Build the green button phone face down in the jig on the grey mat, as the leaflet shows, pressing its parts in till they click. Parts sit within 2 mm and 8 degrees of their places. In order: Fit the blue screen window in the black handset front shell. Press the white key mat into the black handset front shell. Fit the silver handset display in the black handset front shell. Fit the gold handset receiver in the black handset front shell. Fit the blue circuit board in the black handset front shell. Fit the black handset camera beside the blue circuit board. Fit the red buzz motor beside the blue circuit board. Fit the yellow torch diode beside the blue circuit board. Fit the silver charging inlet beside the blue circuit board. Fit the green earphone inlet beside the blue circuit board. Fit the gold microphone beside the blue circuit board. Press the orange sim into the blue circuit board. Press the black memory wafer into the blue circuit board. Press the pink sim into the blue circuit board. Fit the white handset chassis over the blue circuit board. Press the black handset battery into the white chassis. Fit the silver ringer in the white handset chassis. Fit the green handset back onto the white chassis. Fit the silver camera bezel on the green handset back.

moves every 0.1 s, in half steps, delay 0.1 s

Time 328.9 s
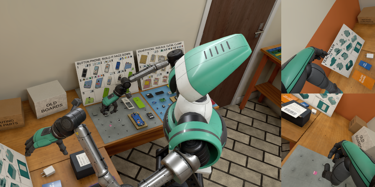C540 R483792540504599484409497459007t518532607i518563608m506543574r490540566l479539560e574710584 L441700399500600500600500492096t515512623i521394624m504394625r487393622l472396602e514711361

hold
hold
R502526502
R504552502
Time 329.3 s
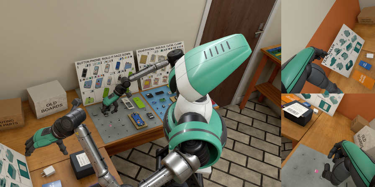C540 R483793540505598483409498458007t518532607i518563608m506543574r490540566l479539560e574711584 L442700399500600500600500492096t515512623i521394624m504394625r487393622l472396602e514711361

R506566502
R506564504
R506566504
R506562504498500500500
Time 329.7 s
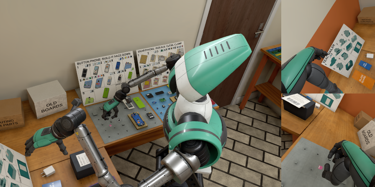C540 R484807541506598483409498458007t518532607i518563608m506543574r490540566l479539560e573720581 L441700399500600500600500492096t515512623i521394624m504394625r487393622l472396602e514711361

R504548502
R502534500
R500518500
hold
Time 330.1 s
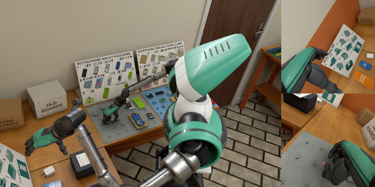C540 R485815541506598482409498458007t518532607i518563608m506543574r490540566l479539560e573725578 L441700399500600500600500492096t515512623i521394624m504394625r487393622l472396602e514711361

R500500500
hold
hold
R500512500502500498500
R500524500504500496500
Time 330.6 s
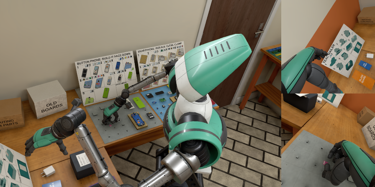C540 R485816541506598483409498458007t518532607i518563608m506543574r490540566l479539560e573725578 L442700399500600500600500492096t515512623i521394624m504394625r487393622l472396602e514711361

R500524500502500496500
R500514500
hold
hold
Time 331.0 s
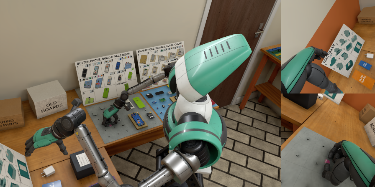C540 R485819541508598484409500458006t518532606i518563608m506543574r490540566l479539560e572728577 L442700399500600500600500492096t515512623i521394624m504394625r487393622l472396602e514711361

Ri499500500
Rt500499500
Rt500502500i500498500
Rt500505501i501496501
Rt500504501
Rt500503500i500496500
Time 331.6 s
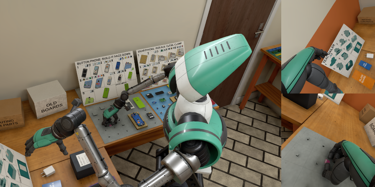C540 R485819541508598484409500458001t518535606i519560608m506543574r490540566l479539560e572728577 L442700399500600500600500492096t515512623i521394624m504394625r487393622l472396602e514711361

Ri500495500
Rt500498500i500499500
Rt500499499i500498499m500500499r500500499l500500499
Rt500501499m500500497r500500497l500500497
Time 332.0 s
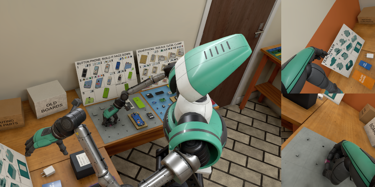C540 R485819541508598484409500458001t518534606i519558607m506543574r490540566l479539559e572728576 L441700399500600500600500492096t515512623i521394624m504394625r487393622l472396602e514711361

Rt500502499i500497499
Rm500500497r500500497
R502502500m500500497r500500497l500500498
Rm500500497l500500498
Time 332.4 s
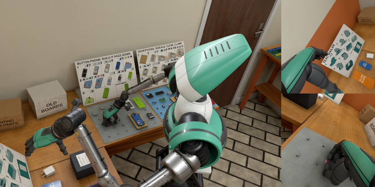C540 R485819541508598484409500458001t518534606i518558607m506543570r490540562l479539556e572728576 L442700399500600500600500492096t515512623i521394624m504394625r487393622l472396602e514711361

R502500500m500500497r500500497l500501498
hold
Rt500503499m500501498r499501498l500501499
R500498500
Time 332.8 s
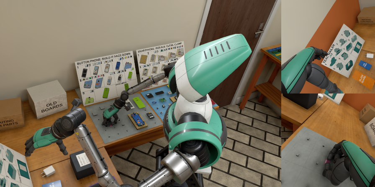C540 R485819541508598484409500458001t518534606i518557608m506544567r490540560l478540554e572728577 L441700399500600500600500492096t515512623i521394624m504394625r487393622l472396602e514711361

R500496500
R500492500
R500490500t500502499r500501500
R500488500m500500501
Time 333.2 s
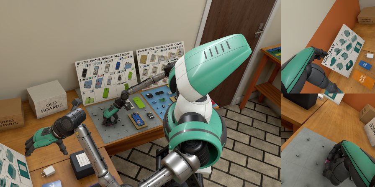C540 R485818541508598484409500458001t517534606i518557608m506544566r490541559l478541554e572727577 L441700399500600500600500492096t515512623i521394624m504394625r487393622l472396602e514711361

R500488500r500500501e498486506
R500488500
R500490500
hold
